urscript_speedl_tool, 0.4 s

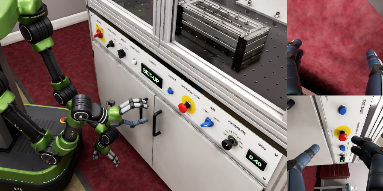R 1 783 779, 98 0 21, 0 -100 0, 64, tips 0 -41 146, 12 40 147, -12 40 147. L -217 1391 992, 10 99 -7, -94 11 33, 126, tips 0 75 145, 12 -74 147, -12 -74 147. Camera 1492, 0 67 75, 100 0 0

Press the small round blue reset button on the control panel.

halt
